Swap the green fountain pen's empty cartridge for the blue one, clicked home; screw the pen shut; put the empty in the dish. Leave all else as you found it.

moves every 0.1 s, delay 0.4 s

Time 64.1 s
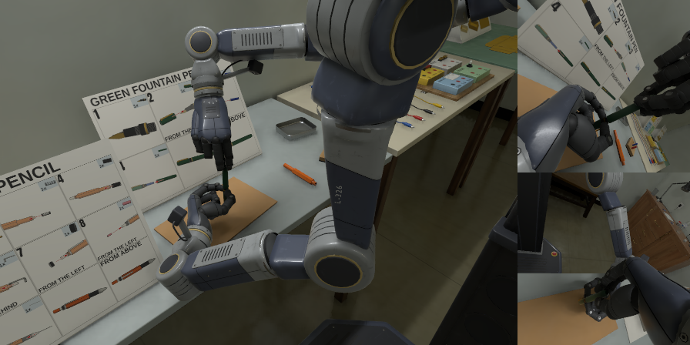C538 R477615405504600503501503400005t514535625i525556626m506555625r490543556l478542551e547564438 L479635405573495568568489427000t517465606i519444608m506455563r490457557l480462554e525601332

R501499498501554502500
R501499498502553502500
R501499498502553501500t500500499
R500499499502553501500i500501500r500499501l500500501
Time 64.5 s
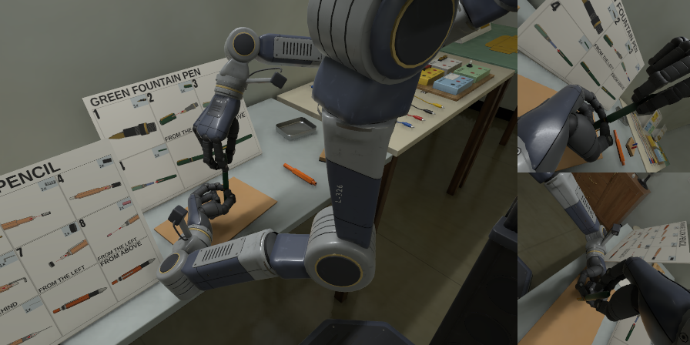C538 R478615405504600503438505421011t514533625i525559626m506559625r490543556l478542551e561575443 L479635406573495568568489427000t518465606i519445608m506455563r490457557l480462554e525601332

R500500499503555501500
R501500499503556501500i500501499e479498477
R501500499503556501500
R501500500503556501500
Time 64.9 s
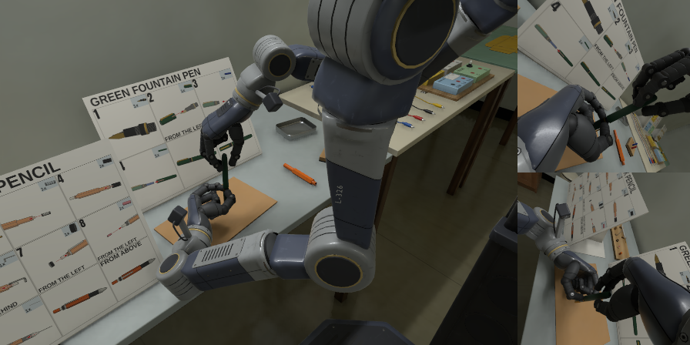C538 R478615405504600501401504489012t514533624i525560626m506559625r490543556l478542551e571585438 L479635405573495568568489427000t518465606i519445608m506455563r490457557l480462554e525601332

R501500500503556500500
R501499500503556500500r500500501l500499501
R501499499503556500500i499500500m500501500r500499504
R502499498502543500500l501498503
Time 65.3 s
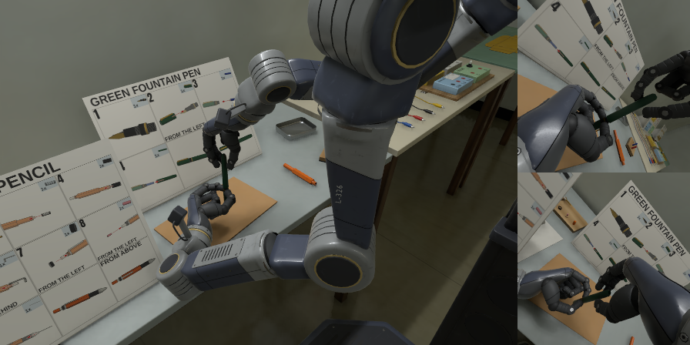C538 R478615405503600501432501574012t514533624i525561625m506559625r490542557l478542551e560584424 L479635405573495568568489427000t518465606i519445608m506455563r490457557l480462554e525601332

R503499498501521500500t501500500r500497504l502497504
R503499500t501500500r500499505l501499505
Rt501500500
Rt500500501r500501503l500500503
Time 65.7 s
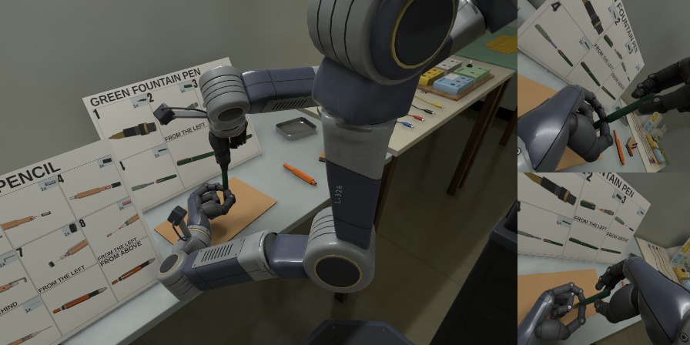C538 R478615405503600502497498600013t514533624i524561625m506560625r490542559l478541552e548577412 L479635405573495568568489427000t518465606i519445608m506455563r490457557l480462554e525601332

Rr500500502l500500502
hold
R500499499
Rm500501500
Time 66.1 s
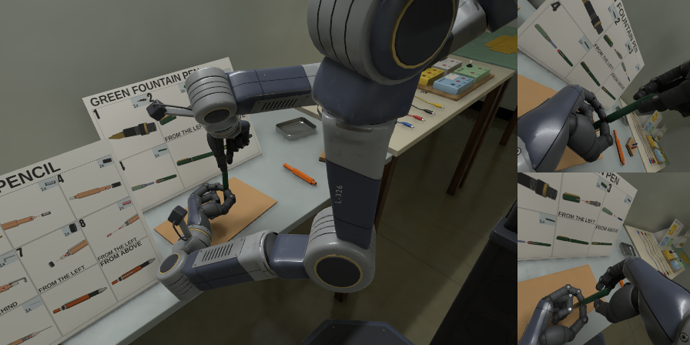C538 R478615405504600502508498600013t515533624i524561625m506560625r490540564l479539558e545574408 L479635406573495568568489427000t518465606i519445608m506455563r490457557l480462554e525601332

hold
hold
R502500501t500506499i500496500m500496500
R503501501500499500500t500506500
